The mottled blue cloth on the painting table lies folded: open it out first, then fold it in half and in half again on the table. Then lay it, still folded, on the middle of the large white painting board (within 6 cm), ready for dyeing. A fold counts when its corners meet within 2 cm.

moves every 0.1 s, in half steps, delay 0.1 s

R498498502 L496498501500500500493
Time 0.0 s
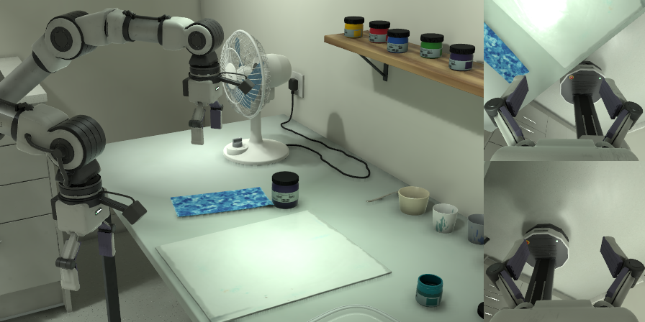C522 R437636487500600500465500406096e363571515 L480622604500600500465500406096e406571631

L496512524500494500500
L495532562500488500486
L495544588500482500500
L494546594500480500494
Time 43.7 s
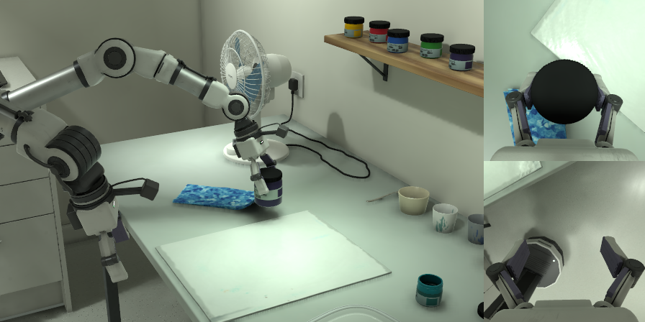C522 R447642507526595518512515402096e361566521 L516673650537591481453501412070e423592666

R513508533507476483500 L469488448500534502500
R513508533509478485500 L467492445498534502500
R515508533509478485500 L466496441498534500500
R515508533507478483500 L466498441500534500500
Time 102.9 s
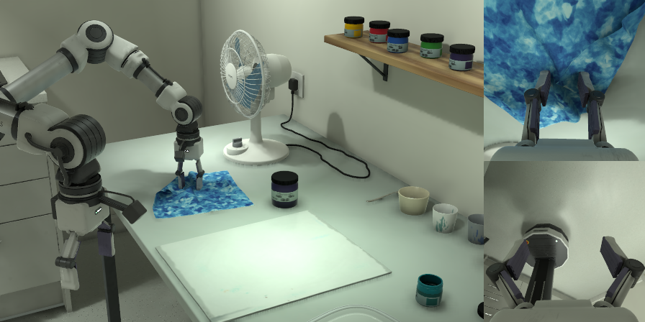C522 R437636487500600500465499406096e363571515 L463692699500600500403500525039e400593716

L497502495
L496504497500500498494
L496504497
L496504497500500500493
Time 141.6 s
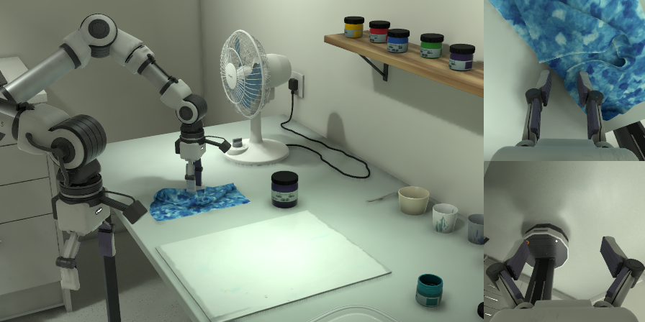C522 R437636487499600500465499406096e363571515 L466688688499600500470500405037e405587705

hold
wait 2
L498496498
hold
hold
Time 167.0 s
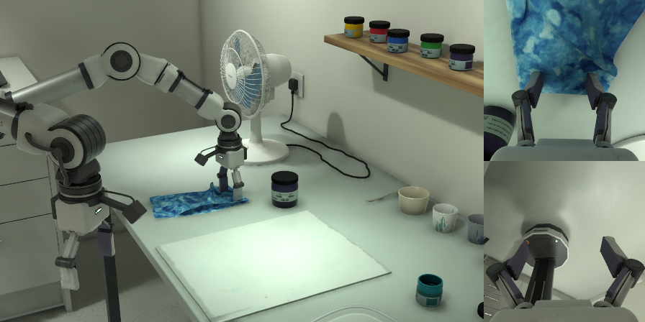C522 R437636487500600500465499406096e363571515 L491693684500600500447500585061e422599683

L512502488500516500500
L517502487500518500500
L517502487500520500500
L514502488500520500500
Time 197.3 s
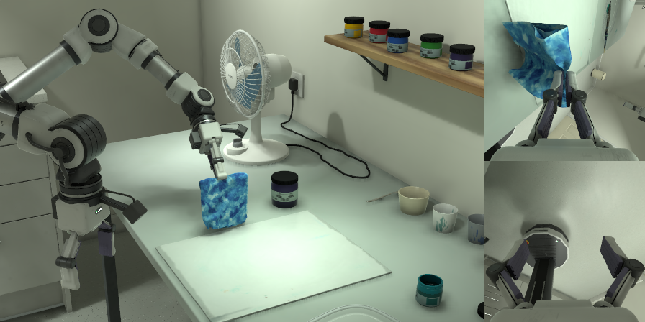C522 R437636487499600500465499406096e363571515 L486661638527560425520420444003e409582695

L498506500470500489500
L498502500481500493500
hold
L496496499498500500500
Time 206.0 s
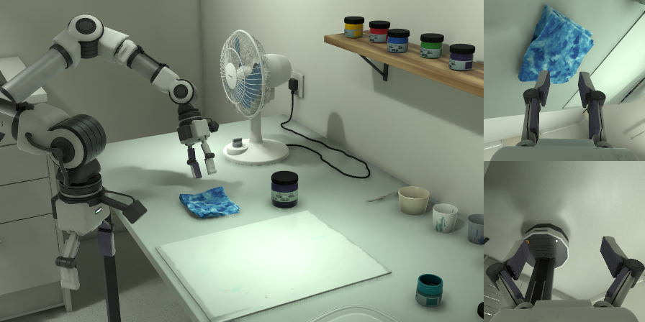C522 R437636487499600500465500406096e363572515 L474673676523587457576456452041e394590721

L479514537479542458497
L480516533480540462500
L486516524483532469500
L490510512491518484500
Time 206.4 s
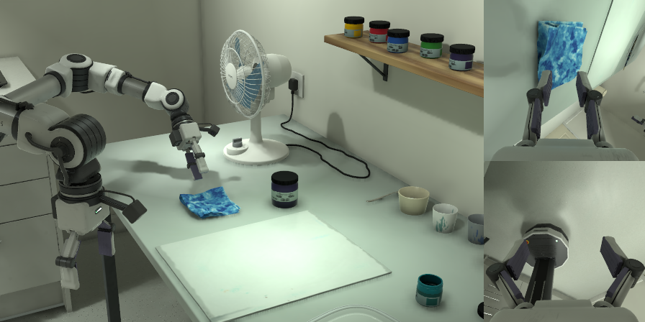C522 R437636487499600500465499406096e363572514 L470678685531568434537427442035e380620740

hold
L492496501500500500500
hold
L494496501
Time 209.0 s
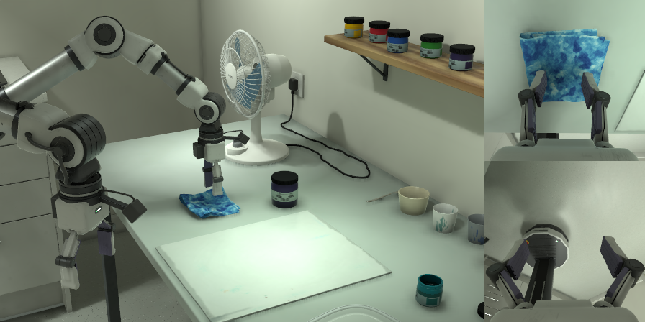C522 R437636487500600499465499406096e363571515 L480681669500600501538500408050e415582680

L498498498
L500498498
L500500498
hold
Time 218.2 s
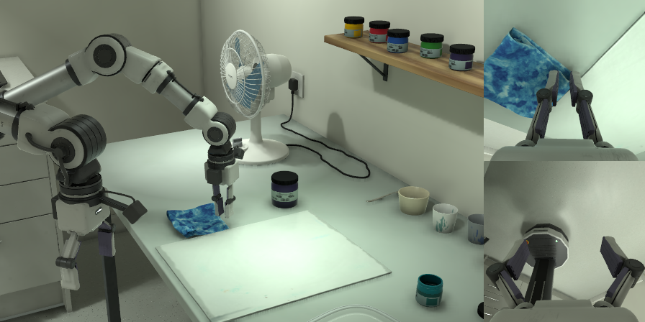C522 R437636487499600500465499406096e363571515 L487685641503600502589499455016e421587654

L489492504498442502500
L489492504498442502504
L489492504498442500500
L489490504498442500504
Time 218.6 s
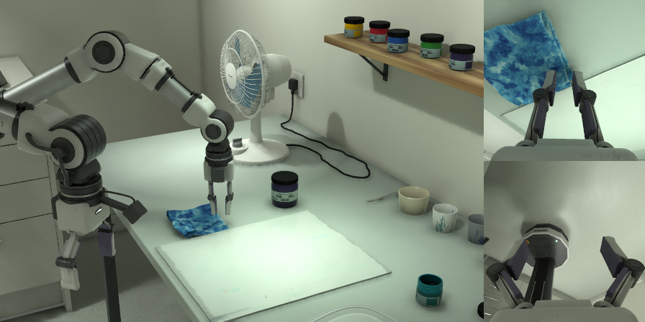C522 R437636487499600500465499406096e363571515 L486684642501600502600499492023e420585655

L487490504498444502500
L489492502498448502500
L494494501500466500500
hold
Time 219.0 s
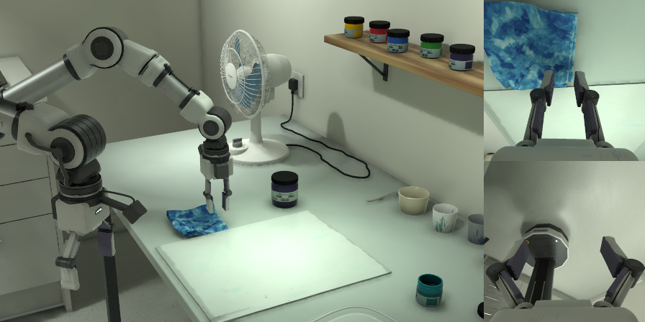C522 R437636487499600500465499406096e363571515 L484683642500600500593500538028e419583657

L496498499
hold
L498498500500504500496
L500500500500526500500
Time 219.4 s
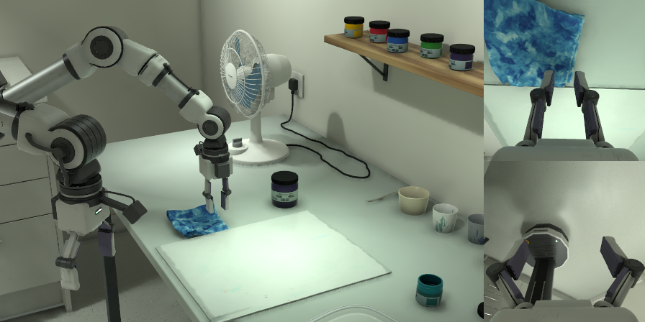C522 R437636487499600500465499406096e363571515 L483682643500600500590500543028e419583657

L504502499502548500495
L507504497502558500500
L507504497502562498497
L504502499502562498500
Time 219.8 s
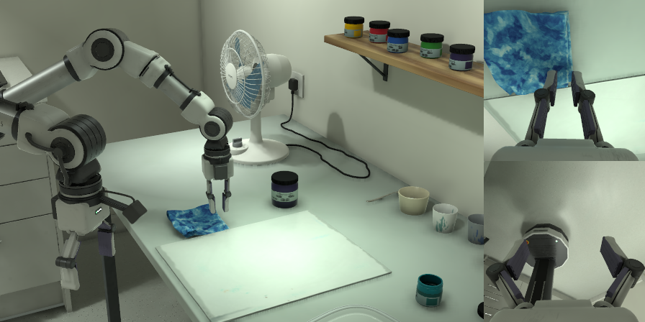C522 R437636487499600500465499406096e363571515 L485683642500600501599500515020e420585656

L504502499502560498496
L504502499502560500500
L506502499502560500497
L506504499502562498500
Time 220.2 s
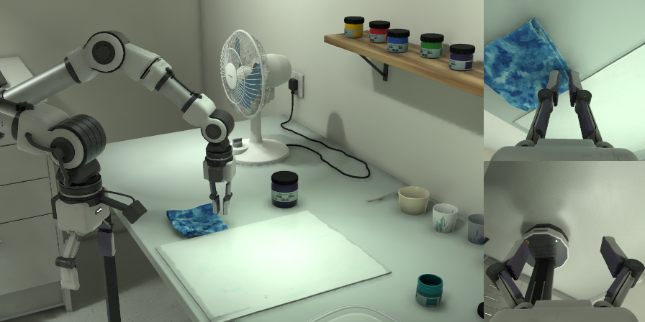C522 R437636487500600500465499406096e363571515 L486684642501600502595500470013e420586655

L505504497502562498500
L505502497502562498500
L504502499502560500490
L504504499502560500500
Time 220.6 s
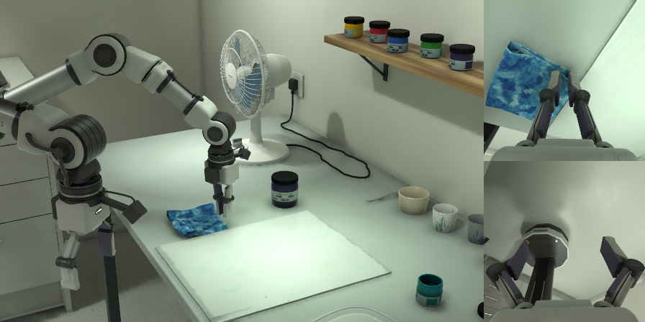C522 R437636487499600500465499406096e363571515 L488685642503600503572500430010e421587654

L506504499502558498500
L504508499500548498500
L500514498500534500500
L500522500500518500500
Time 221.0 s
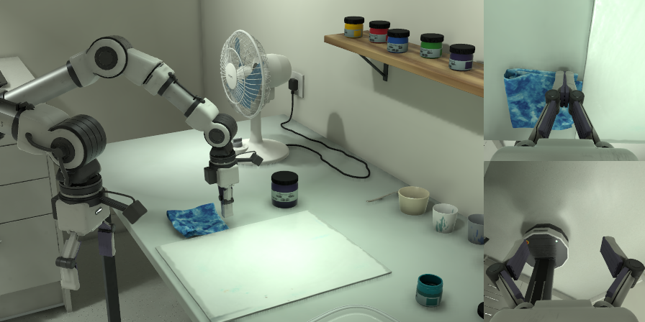C522 R437636487499600500465499406096e363571515 L489686641504600503541501409000e422589654

L500522500
L498514500
hold
hold
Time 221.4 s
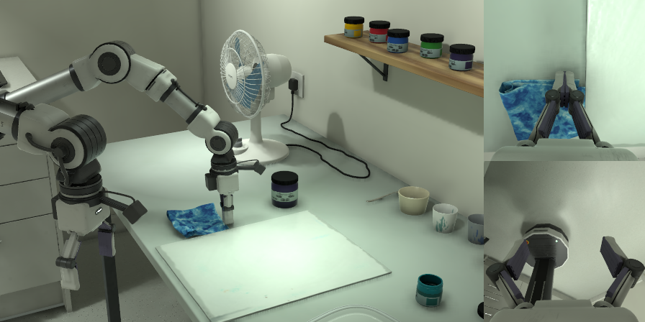C522 R437636487499600500465499406096e363571515 L490692641504600502530501405000e423592653

hold
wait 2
L498500500
L498502500
L498502500
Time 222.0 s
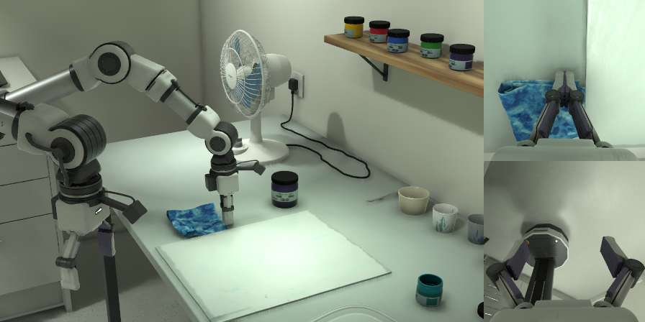C522 R437636487499600500465499406096e363571515 L490692641505600502530501405000e423592653

L498502500
L496502499
L496504499
L498504498
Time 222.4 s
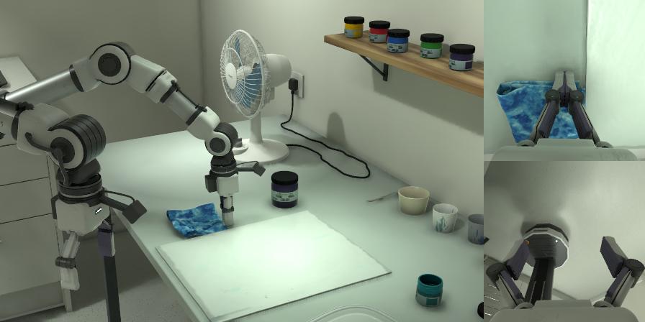C522 R437636487499600500465499406096e363571515 L490692641505600502530501405000e423592653

L499504494
L499502492
L499504492
hold
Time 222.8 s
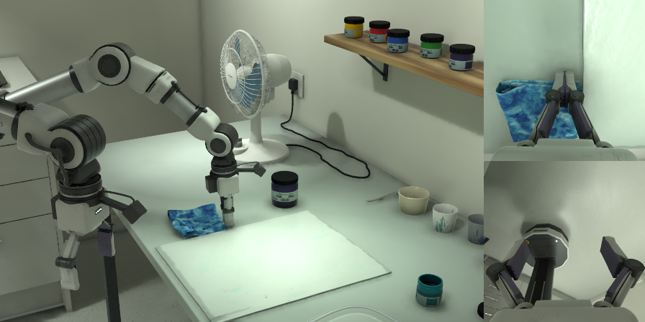C522 R437636487499600500465499406096e363571515 L490692640505600502530501405000e424592652

hold
L498504500
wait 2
L496490499
L496476499
L490468496
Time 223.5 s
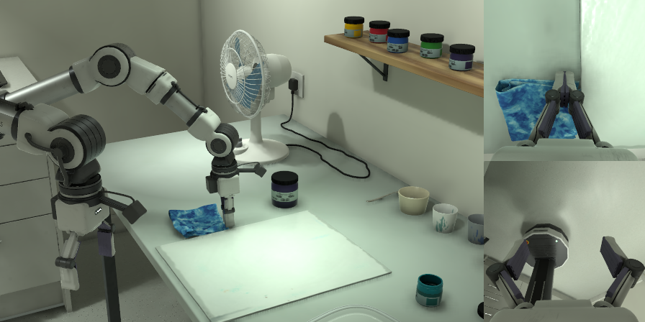C522 R437636487500600500465499406096e363571515 L490692640505600502530501405000e424592652

L483470491502500502500
L475478481503500509500
L470484474504500513500
L477492482
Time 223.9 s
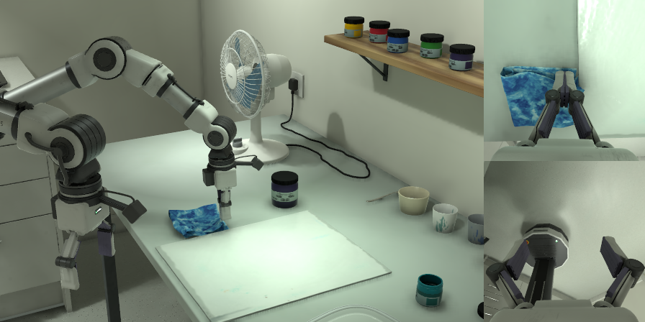C522 R437636487500600500465499406096e363571515 L487686637502600503530502405000e422588651

hold
L496498499
hold
hold
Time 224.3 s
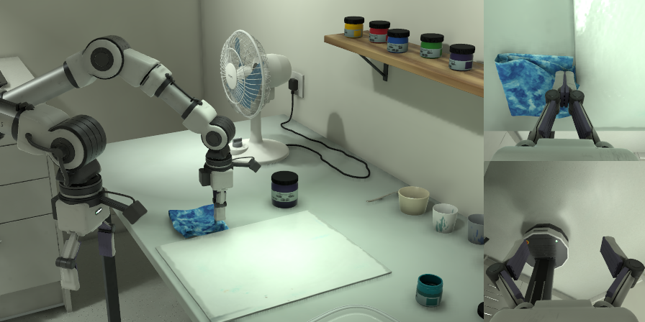C522 R437636487499600500465499406096e363571515 L485686635498600504530504405000e421587649

L505498505
L516496511
L522496514
L524494516
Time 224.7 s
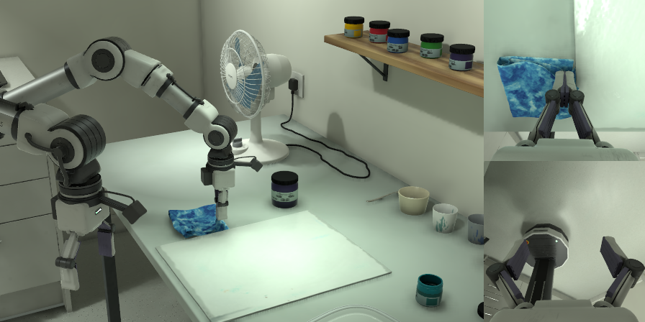C522 R437636487500600500465499406096e363571515 L487685636498600504530504405000e422589649

L524490516
L522484516500500500500
L514486511
hold
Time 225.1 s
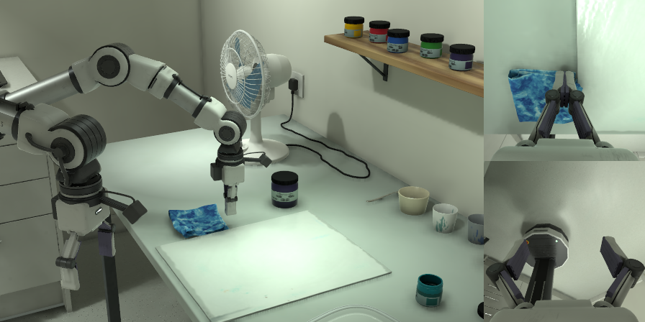C522 R437636487500600500465499406096e363571515 L492683640498600504530504405000e424593651

hold
hold
L490494500500476500510
L484490501500452500500
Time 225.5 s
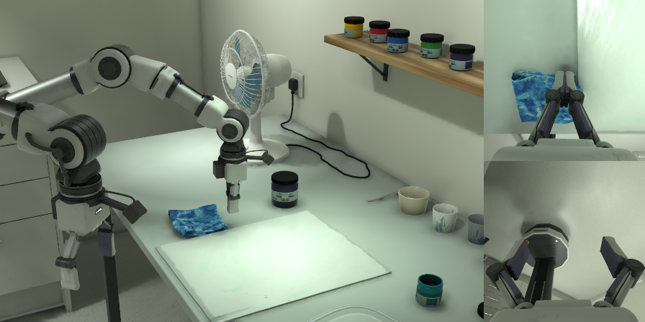C522 R437636487499600500465499406096e363571515 L493683640498600504530504405000e424593651

L481488503500442498500
L481488503500440498504
L483490503500440500500
L484492501500440500504
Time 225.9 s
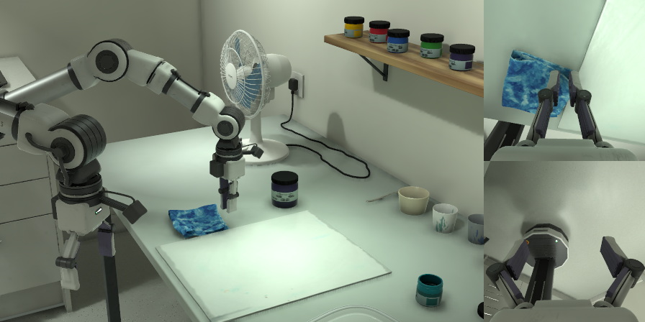C522 R437636487499600500465499406096e363571515 L490681640497600503565504424014e422589652

L484496501500440500500
L482498501500440500503
L482500501500442500500
L484500499500442500503
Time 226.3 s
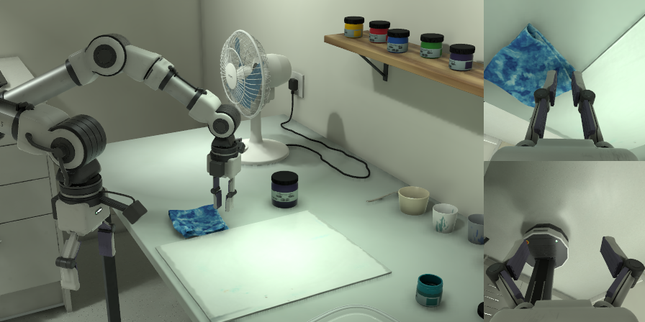C522 R437636487499600500465499406096e363571515 L487681641496600501591504459022e421587654

L484500499500442500500
L484502501500440500503
L484502501500440500500
L486500502500444500500
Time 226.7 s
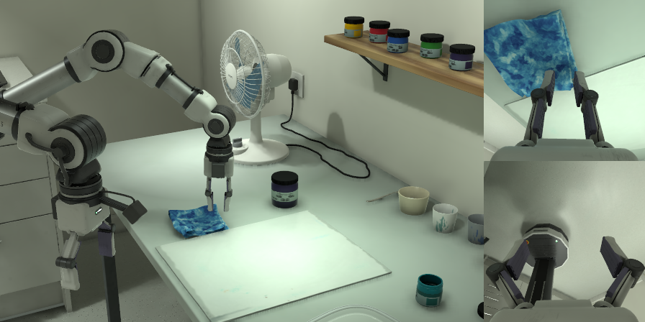C522 R437636487499600500465499406096e363571515 L484681641496600500600504496027e420585655

L490498500500466500500
hold
hold
hold
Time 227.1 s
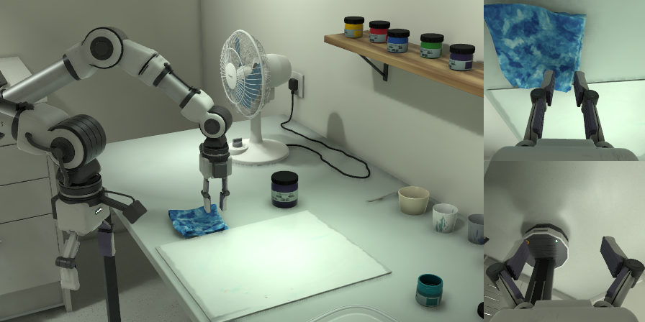C522 R437636487499600500465499406096e363571515 L482682641496600499596504528028e419583656

L496516499
L496534499502500500500
L498540500
L498536500
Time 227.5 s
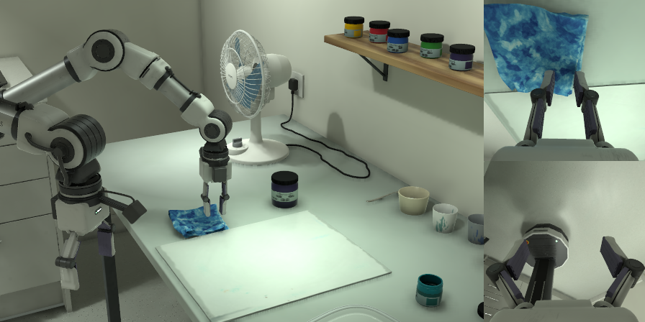C522 R437636487500600500465499406096e363571515 L482685641496600499596504528028e420586656

L498522500
L498506500500500500500
L496498499
hold
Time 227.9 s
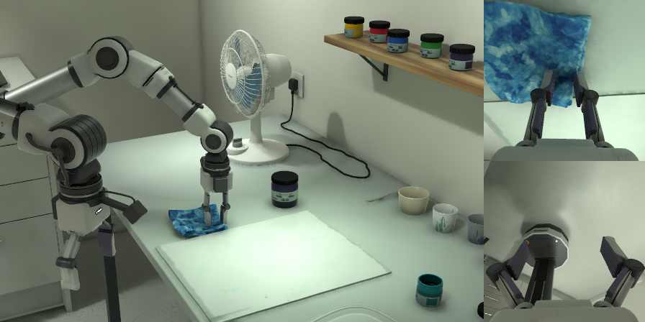C522 R437636487499600500465499406096e363571515 L482691641495600500596505528028e422589655

L498498500
L498500500
L498502500
L498504500
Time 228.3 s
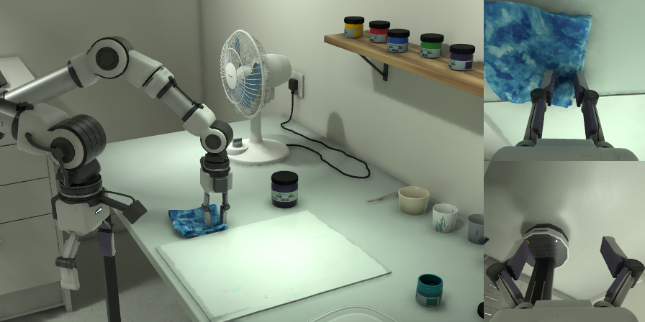C522 R437636487499600500465499406096e363571515 L482691641495600500596505528028e422589655

L498504500
L496504499
L496506501
hold
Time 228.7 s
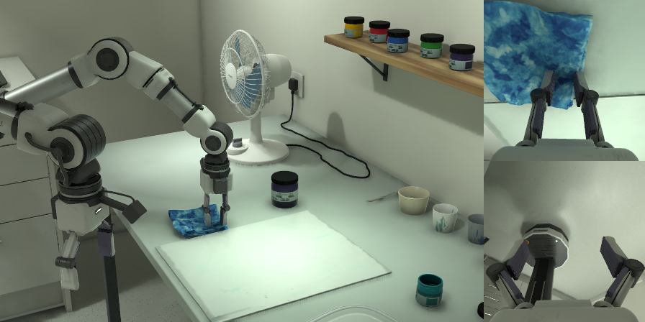C522 R437636487500600500465499406096e363571515 L482692641496600500596504528028e422590655

L495504503
L491504517
L489504530500500502493
L489504527
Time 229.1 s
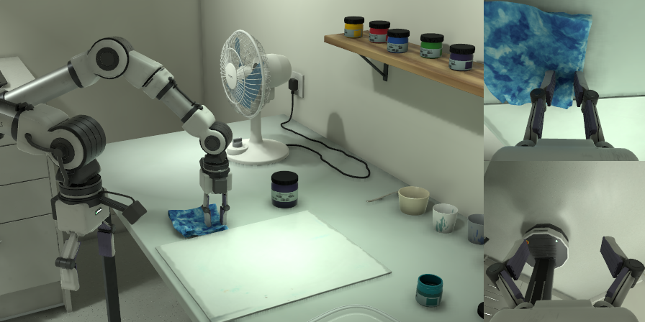C522 R437636487499600500465500406096e363571515 L482692642496600500596504528027e422589656

L494504513500500500493
hold
L495504503500500500494
hold
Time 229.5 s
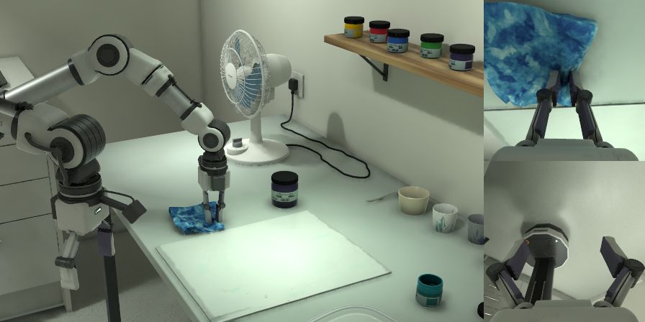C522 R437636487500600500465499406096e363571515 L481692645496600499596504528015e422588659

L495506505500500502495
L497506506502500502495
L497504504
L495504503
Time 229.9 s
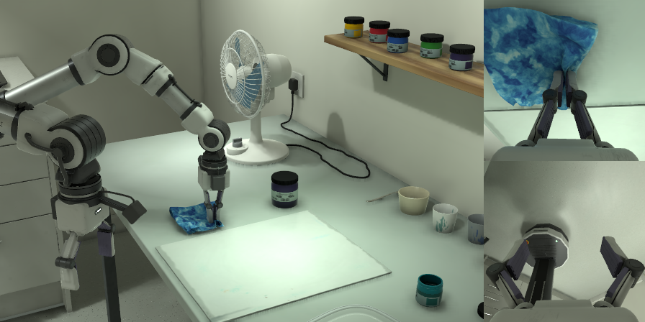C522 R437636487500600500465499406096e363571515 L480692646495600499596505528004e422589660

hold
L495506503
L497506504
L497504504500500500500
